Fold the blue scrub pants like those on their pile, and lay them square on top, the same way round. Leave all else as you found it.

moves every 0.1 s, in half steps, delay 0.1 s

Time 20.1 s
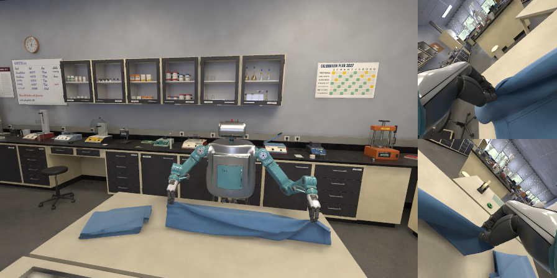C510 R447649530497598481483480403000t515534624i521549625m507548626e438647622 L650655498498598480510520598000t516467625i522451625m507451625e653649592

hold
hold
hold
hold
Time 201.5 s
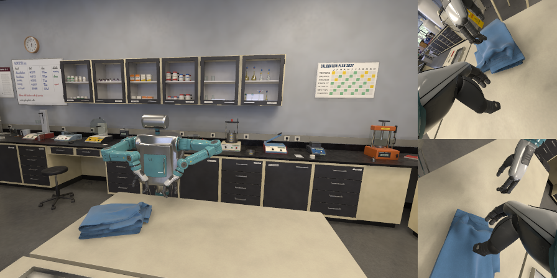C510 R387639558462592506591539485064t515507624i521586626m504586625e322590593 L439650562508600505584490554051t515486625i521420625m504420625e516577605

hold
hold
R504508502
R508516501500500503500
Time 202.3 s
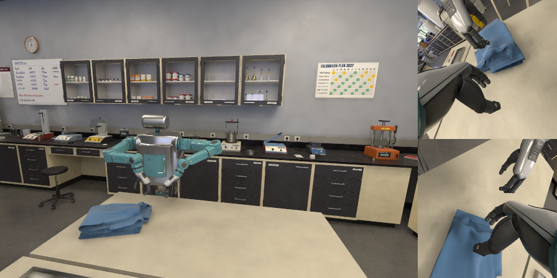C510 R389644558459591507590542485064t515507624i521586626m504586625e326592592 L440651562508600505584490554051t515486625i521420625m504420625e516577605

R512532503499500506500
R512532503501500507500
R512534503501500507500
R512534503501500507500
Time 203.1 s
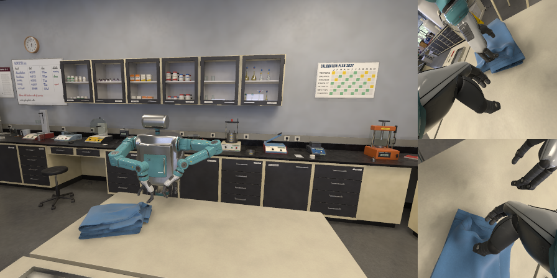C510 R394659560450586509585551486064t515507624i521586626m504586625e336598593 L440651562508600505584490554051t515486625i521420625m504420625e516577605

R503532500
R500532500
R497530502
R496526501
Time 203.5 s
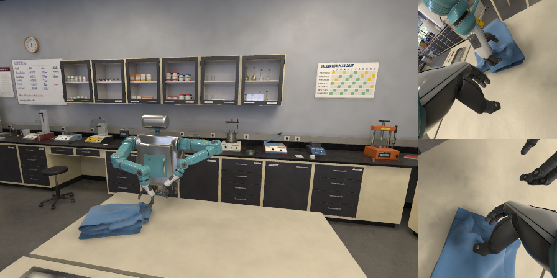C510 R394665560448585509584553486064t515507624i521586626m504586625e338601593 L440651562508600505584490554051t515486625i521420625m504420625e516577605

R497524500
R497522500
R496520501
R496518501
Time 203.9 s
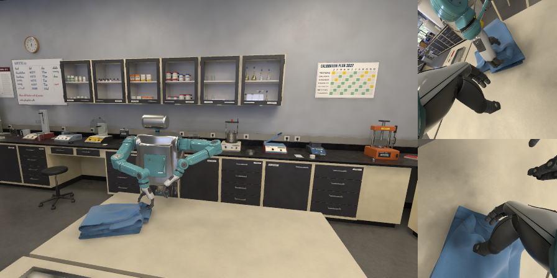C510 R393670560448585509584553486064t515507624i521586626m504586625e338604594 L440651562508600505584490554051t515486625i521420625m504420625e516577605

hold
hold
hold
R497502500t500507500i500495500m500495500e499494498
R496506501
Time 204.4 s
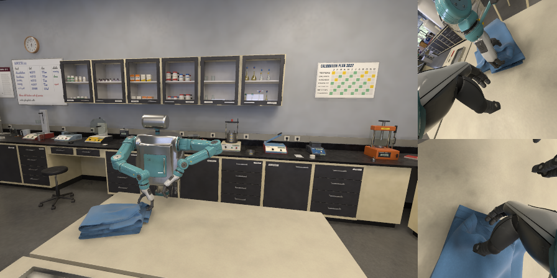C510 R393671560448585509584552486064t515507624i521586626m504586625e338604594 L440651562508600505584490554051t515486625i521420625m504420625e516577605

R496506501m500495500
R496504501t500505500i500495500m500495500
R496502501t500504500i500495500m500495500
R496502501t500504500i500495500m500495500
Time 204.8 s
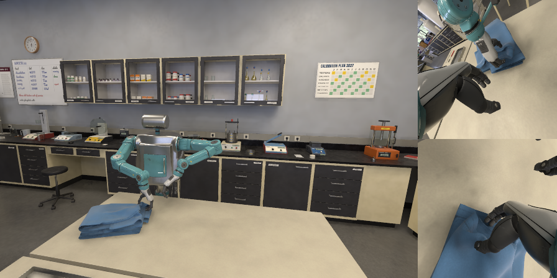C510 R392672560448585508584553486050t515515624i521580626m504580625e337604594 L440651562508600505584490554051t515486625i521420625m504420625e516577605

R496504501t500503500i500495500m500495500
R496504501t500503500i500495500m500495500
R496504501t500503500i500494500m500495500
Rt500503500i500494500m500495500
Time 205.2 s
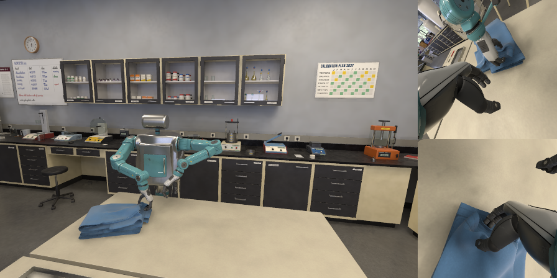C510 R391673560448585508584552486040t515519624i521574626m504574625e336605594 L440651562508600505584490554051t515486625i521420625m504420625e516577605

R496502501t500503500i500494500m500495500
R496502501t500504500i500494500m500495500
R494504499i500494500m500495500
R494504499t500504500i500494500m500495500
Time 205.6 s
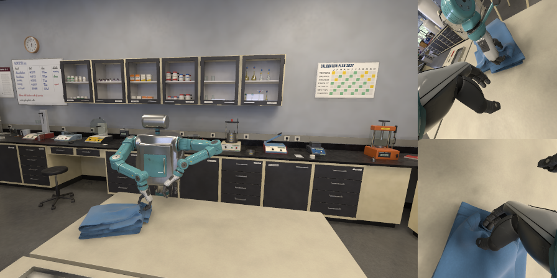C510 R390673560448585508584552486030t515522624i521567626m504568625e335605595 L440651562508600505584490554051t515486625i521420625m504420625e516577605

Rt500504500i500494500m500495500
R496502501t500504500i500494500m500495500
R494502502t500504500i500494499m500495500
R494502502t500504500i500493499m500495500
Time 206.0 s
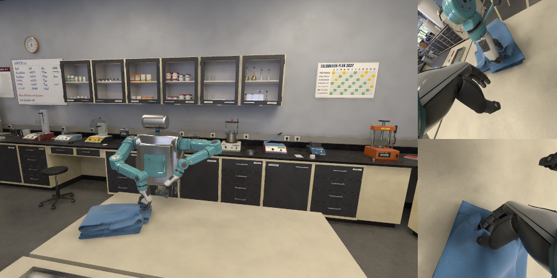C510 R389674560448585508584552486020t515526624i521560626m504562625e334605595 L440651562508600505584490554051t515486625i521420625m504420625e516577605

R496502501t500504500i500494500m500495500
R496502501t500505500m500495500
R496502501t500505500i500495500m500494500
R496502501t500505500i500493499m500494500
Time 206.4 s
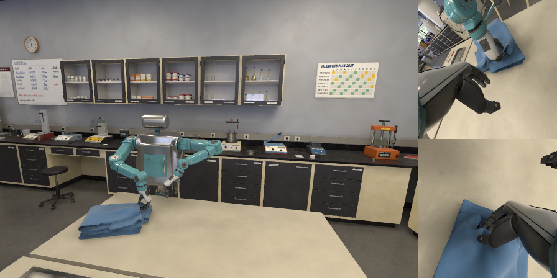C510 R388674561448585508584552486012t515530624i521555626m504558626e334606595 L440651562508600505584490554051t515486625i521420625m504420625e516577605

R496502501t500506500m500494500
R496502501t500506500i500494499m500494500
Rt500506500m500494500
Rt500508499m500495499
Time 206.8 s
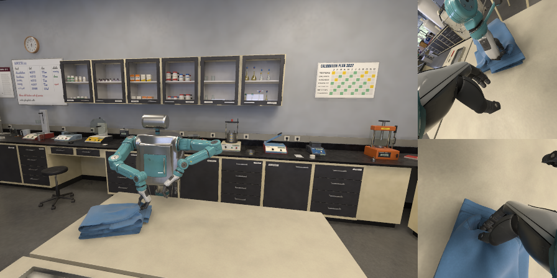C510 R387675561448585508584552486002t515534625i522550625m504551626e333606595 L440651562508600505584490554051t515486625i521420625m504420625e516577605

Rt501509498i499496499m500497498
Rt502520493i498488495m501493496
Rt504530487i497481491m501490494
Rt504532486i497479490m501489494
hold
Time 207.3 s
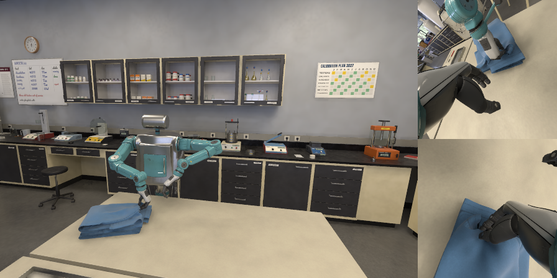C510 R387675561448585508584553486000t515536625i522549625m504549626e333606595 L440651562508600505584490554051t515486625i521420625m504420625e516577605

Rt504531486
Rt504532486m502489494
R499496498
R499490498500498497500
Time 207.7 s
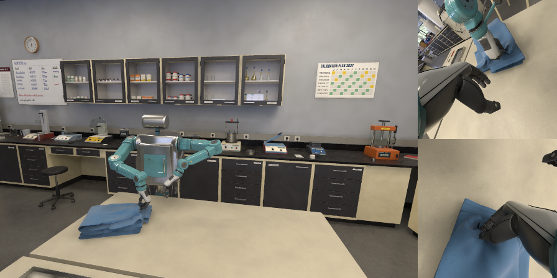C510 R387674561448585509584553486000t514536625i521548625m502547626e333606595 L440651562508600505584490554051t515486625i521420625m504420625e516577605

R500482500
R500474500499498498500
R501470502499498498500
R503468500500498497500
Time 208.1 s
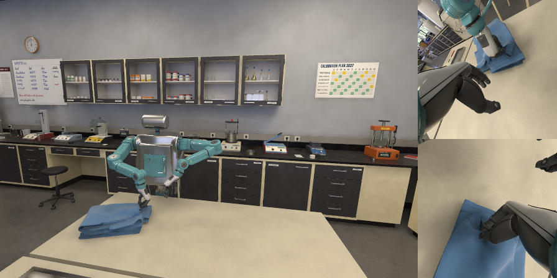C510 R387670561449586507585551487000t513536625i521548625m502547626e331604594 L440651562508600505584490554051t515486625i521420625m504420625e516577605

R501468502500498497500
R500466500500496497500
R500468500
R503470500500498497500
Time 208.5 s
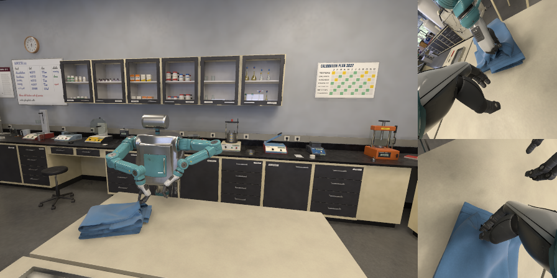C510 R387663561451587506586549489000t513536625i521548625m502547626e329601594 L440651562508600505584490554051t515486625i521420625m504420625e516577605

R501474502500498497500
R500476500
R500482500
hold
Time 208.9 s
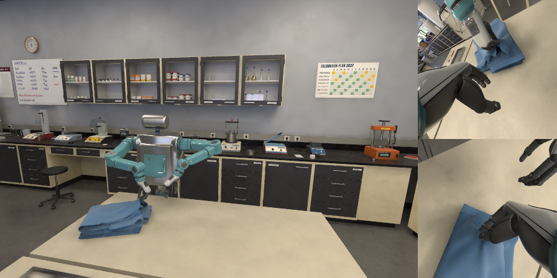C510 R388658561452588506587548489000t513536625i521548625m502547626e328599593 L440651562508600505584490554051t515486625i521420625m504420625e516577605

R500500500500498500500
Re499494498
R500500500500500500500
hold
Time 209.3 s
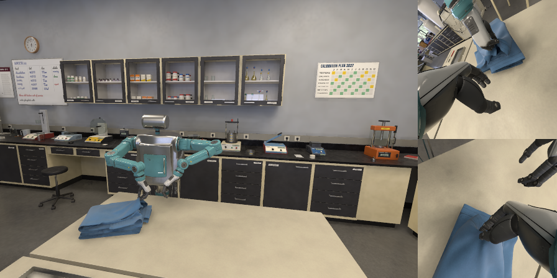C510 R388658561452588505587548490000t513536625i521548625m502547626e328598593 L440651562508600505584490554051t515486625i521420625m504420625e516577605

hold
hold
R499490498
R495478497499500498500
R490470497
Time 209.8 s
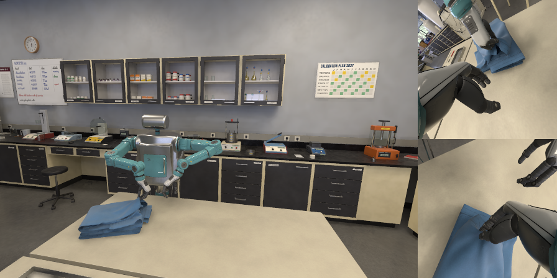C510 R387656561452588505587548490000t513536625i521548625m502547626e328597593 L440651562508600505584490554051t515486625i521420625m504420625e516577605

R489470499499500498500
R488468497499498498500
R486464496499498498500
R483462495498500497500
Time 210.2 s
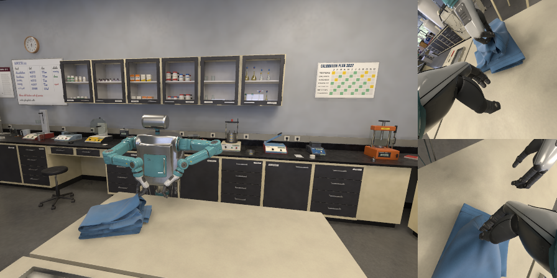C510 R385650560454588504588547490000t514536625i521548625m502547626e324594593 L440651562508600505584490554051t515486625i521420625m504420625e516577605

R482460496
R478458495499500498500
R478458495499498498500
R475458494498498497500
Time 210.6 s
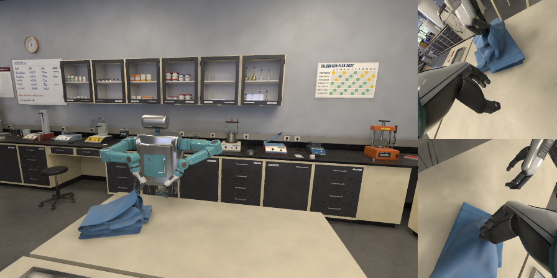C510 R381641559455589503589545489000t514536625i521548625m502547626e320591593 L440651562508600505584490554051t515486625i521420625m504420625e516577605

R474454493
R470454491498500497500e474472505
R467452490496498498500
R461452490
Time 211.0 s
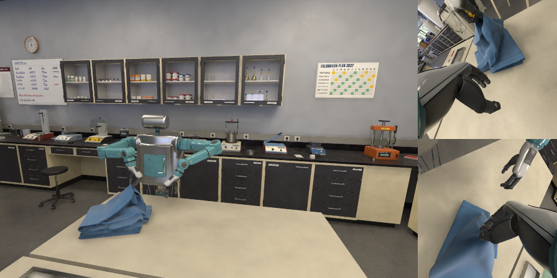C510 R375632557457590500590543489000t514536625i521548625m502547626e315586594 L440651562508600505584490554051t515486625i521420625m504420625e516577605

R456450489499498498500
R454450488498500497500
R452452487496500498500
R449454487496498498500
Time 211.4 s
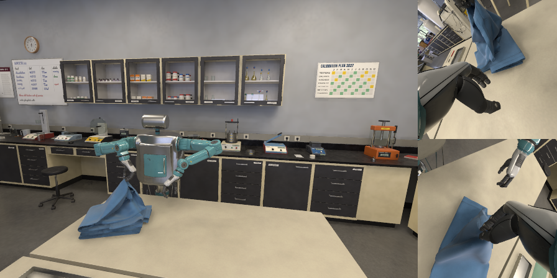C510 R366621555459591498591541489000t514536625i521548625m502547626e308581596 L440651562508600505584490554051t515486625i521420625m504420625e516577605

R446456487
R446458487496498498500
R446462487496500498500
R446466487498500497500
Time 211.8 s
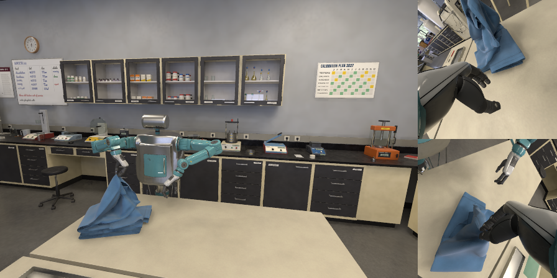C510 R353612552460592494592539489000t514536625i521548625m502547626e300577600 L440651562508600505584490554051t515486625i521420625m504420625e516577605

R445468485498500497500
R444468483495500497500e474484515
R442470485495500497500e472484519
R443474486496500498500
